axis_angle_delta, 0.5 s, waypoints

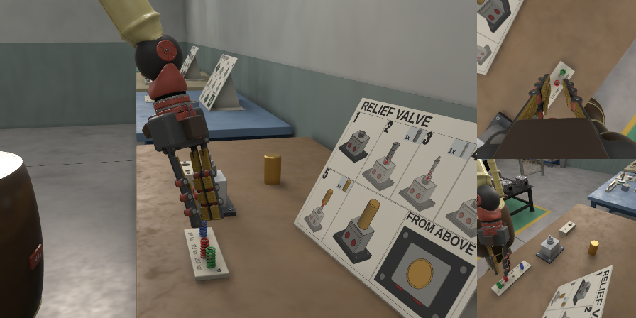R 540 -114 945, 25 -23 -94, -68 -73 -1, 28. Camera 554 -854 1250, 6 96 -27, 100 -6 0

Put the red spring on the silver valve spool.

position: -0.2 0.1 -4.5
